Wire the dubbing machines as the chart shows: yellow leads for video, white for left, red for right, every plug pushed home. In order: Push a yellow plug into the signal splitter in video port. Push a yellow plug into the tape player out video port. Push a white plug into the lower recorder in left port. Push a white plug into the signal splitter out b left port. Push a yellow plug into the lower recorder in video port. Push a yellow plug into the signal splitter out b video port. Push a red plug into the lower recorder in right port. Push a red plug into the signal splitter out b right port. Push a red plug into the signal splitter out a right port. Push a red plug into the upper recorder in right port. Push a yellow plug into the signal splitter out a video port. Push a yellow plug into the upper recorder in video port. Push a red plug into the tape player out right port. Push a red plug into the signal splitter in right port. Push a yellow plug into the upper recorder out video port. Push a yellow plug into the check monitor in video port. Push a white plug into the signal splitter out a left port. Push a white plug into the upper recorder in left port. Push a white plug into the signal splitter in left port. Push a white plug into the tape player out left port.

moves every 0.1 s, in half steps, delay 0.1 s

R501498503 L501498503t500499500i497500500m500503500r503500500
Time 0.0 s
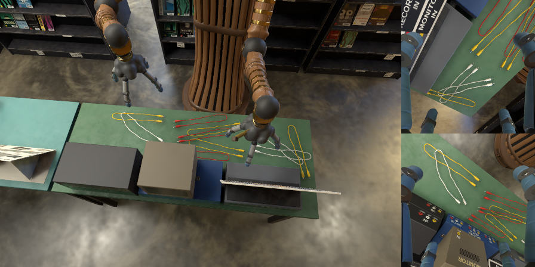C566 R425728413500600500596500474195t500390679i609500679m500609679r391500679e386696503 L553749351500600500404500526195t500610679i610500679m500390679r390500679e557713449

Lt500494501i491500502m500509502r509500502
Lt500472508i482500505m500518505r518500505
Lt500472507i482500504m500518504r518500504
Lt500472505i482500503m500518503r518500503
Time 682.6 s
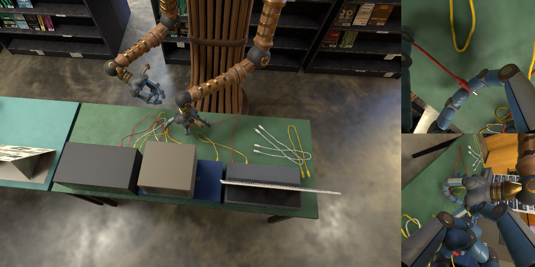C566 R442771420583540460483451415000t500517653i518500679m500476611r482500679e454738526 L475813400500600499505499400005t500513661i621500675m500488661r373500671e566730452

Rt500502500 Lr507500504
Rt500502500
Rt500502498 Lr506500503
Rt500504495
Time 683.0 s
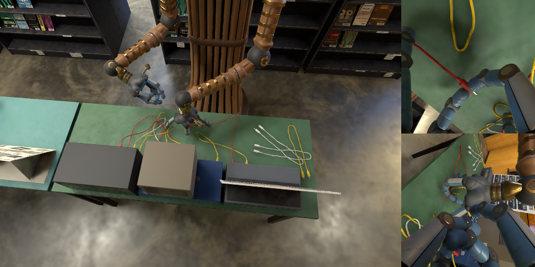C566 R442771420583540460483451415000t500515656i518500679m500476611r482500679e454738526 L475813400500600500505500400005t500513661i621500676m500489661r380500675e566729452

Rt500504494
Rt500504495
R504500500t500503496 L504494500501496503500
R511504496 L513486497502488505500
R518508496 L521476493504482509500
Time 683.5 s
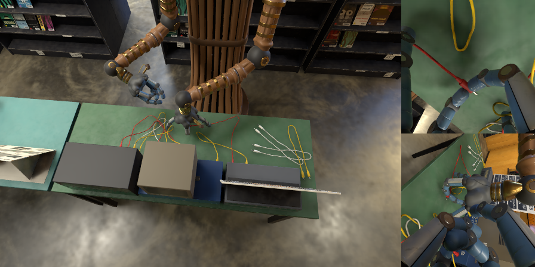C566 R442771420583540460483451415000t500517652i518500679m500476611r482500679e454738526 L476813400499600500506500400005t500513661i621500676m500489661r384500676e566730452

R521508493 L526468488505478512500
R522508491t500502499 L528466489506474514500
R525510490 L528468489506474514500
R527512491t500502499 L526472488506474514500
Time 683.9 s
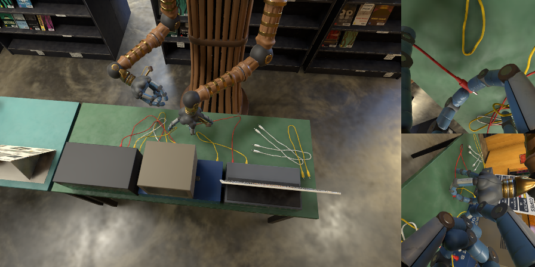C566 R446773418583540460483451415000t500517652i518500679m500476611r482500679e454738527 L480806398490599503522505403005t500513661i621500676m500489661r384500676e571733459

R527512491t500502499 L523478489506474514500
R530514490t500502500 L522484491507474513500
R532514489t500502500 L520488492507472513500
R531512487 L519492494506472514500
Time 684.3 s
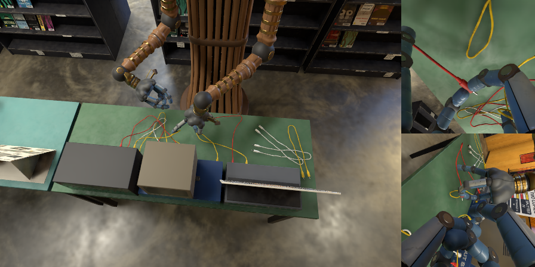C566 R452777416583540460483451415000t500516655i518500679m500476611r482500679e455738528 L485801396478598504541513410005t500513661i621500676m500489661r384500676e574735466

R530512488t500504495 L519494494506474514500
R530512488 L520496496506474514500
R530512488t500504494 L518494496504474513500
R530512490 L518496496504474513500
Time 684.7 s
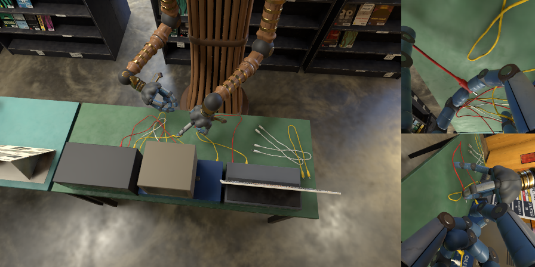C566 R459780413583540460483451415000t500516654i518500679m500476611r482500679e455738528 L488800394467594504557523421005t500513661i621500676m500489661r384500676e574737475

R530512488 L518496496506474514500
R530512488 L519496494506474514500
R530512488 L516496495506474514500
R529514487t500502498 L516498495506472514500
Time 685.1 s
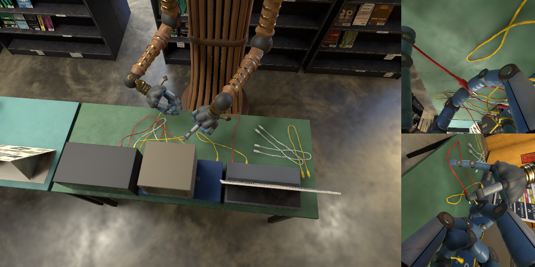C566 R465783410583540460483451415000t500517652i518500679m500476611r482500679e455738529 L491799392457590500568533435005t500513661i620500676m500489661r384500676e574739483

R530514486t500502499 L517496497506472514500
R531512487 L518496496504472513500
R532512489t500502500 L518498496506472514500
R532512489t500502500 L518498496505472516500
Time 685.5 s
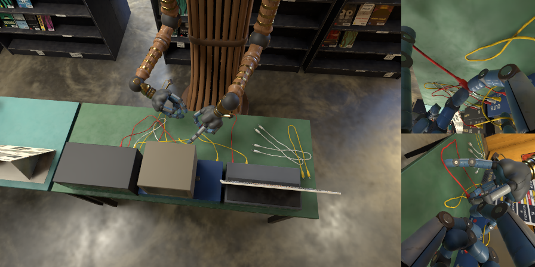C566 R471786406583540460483451415000t500517653i518500679m500476611r482500679e455738528 L494798391448585495576543451005t500513661i620500676m500489661r382497676e572739490

R532512489t500502500 L517498497505470516500
R530512488t500503498 L517498497505470516500
R530512490t500504495 L514498498505470516500
R527510491 L512498499506472514500
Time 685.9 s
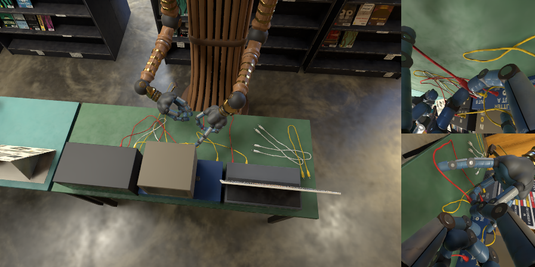C566 R478789403583540460483451415000t500515656i518500679m500476611r482500679e455738527 L497798389440579487578554469005t500513661i620501676m500489661r384498676e570739498

R524510492t500504494 L509498500506472514500
R521510493 L507498499506472514500
R520508492 L506500501504472513500
R519506494 L505500503504474513500
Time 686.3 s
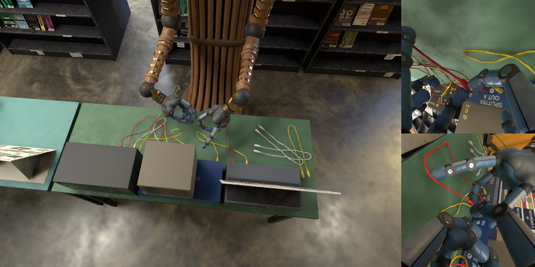C566 R484792401583540460483451415000t500517652i518500679m500476611r482500679e456738526 L498798388436573478576564489005t500513661i620501676m500489661r384500677e567739506

R518504496t500502498 L503500504504476513500
R515504496t500502499 L502498501504478511500e478494527
R512506495 L504498502503484508500
R508504497t500502499 L503498504504488506500
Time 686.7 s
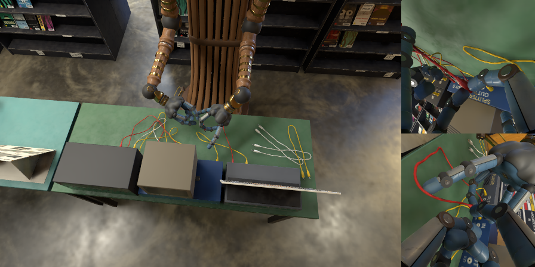C566 R487793400583540460483451415000t500517652i518500679m500476611r482500679e456739525 L499798388434568468570571505005t500513661i620501676m500489661r384500677e562738513

R506502501t500502499
Rt500502500
Rt500502500
Rt500502498
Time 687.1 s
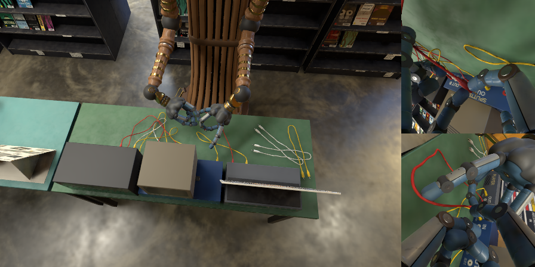C566 R488794399583540460483451415000t500516655i518500679m500476611r482500679e456739525 L499797388434567465568573510005t500513661i620501676m500489661r384500677e561737515

Rt500504495
Rt500504494
R502498501t500504495
Rt500503496
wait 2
R514504498503504499500 L502498501499500502500
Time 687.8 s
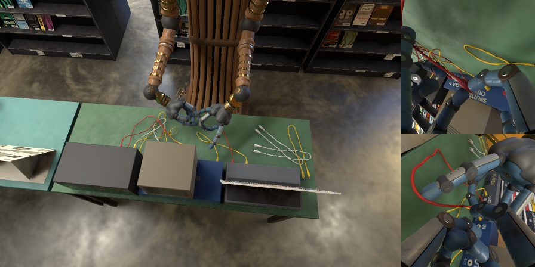C566 R488794399583540460483451415000t500517652i518500679m500476611r482500679e456739525 L499797388434567465568573510005t500513661i620501676m500489661r384500677e561737515

R528508494504508500500t500502499
R534510490504510500500
R533510487503510499500t500502499
R528508489t500502499
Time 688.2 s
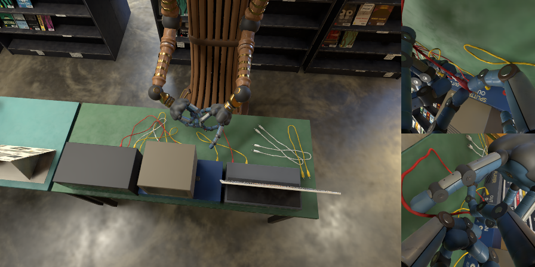C566 R494796397581541457478453414000t500517653i518500679m500476611r482500679e456738526 L499797388433566465568573510005t500513661i620501676m500489661r384500677e561737515

R521506490t500502500
R510502494t500502500
hold
Rt500504495
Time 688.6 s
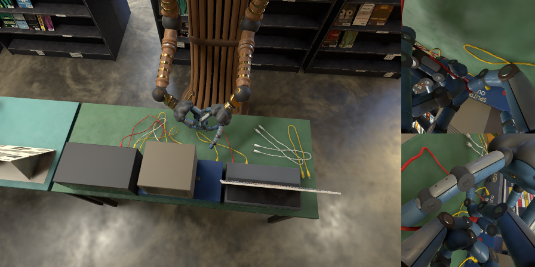C566 R497798395580541456476454415000t500515656i518500679m500476611r482500679e456739525 L499797388433566465568573510005t500513661i620501676m500489661r384500677e561737515

hold
Rt500504494i492500498r509500498
hold
Ri491500498r510500497
Ri491500497r507500497
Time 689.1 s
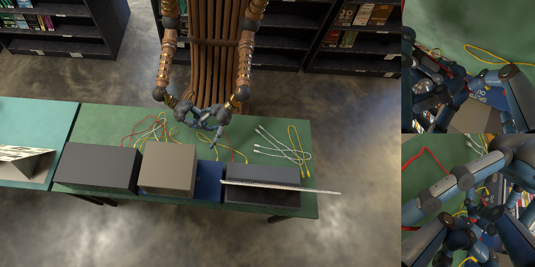C566 R497798395580541456476454415000t500517652i512500678m500476611r489500678e456739525 L499797388433566465567573510005t500513661i620501676m500489661r384500677e561737515

Rt500502498i490500496r511500495
Rt500502499i488500495r513500493
Ri486501493r514500492
Rt500502499i484501490r516500490
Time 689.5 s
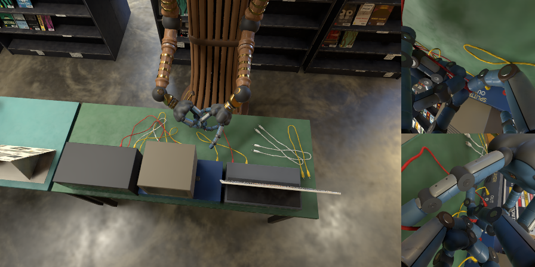C566 R497798395580541456476454415000t500517653i511500679m500476611r490500679e456739525 L499797388433566465568573510005t500513661i620501676m500489661r384500677e561737515

Rt500502499
Rt500502500
hold
hold
Lt500494496i501499499m500509493r499500500
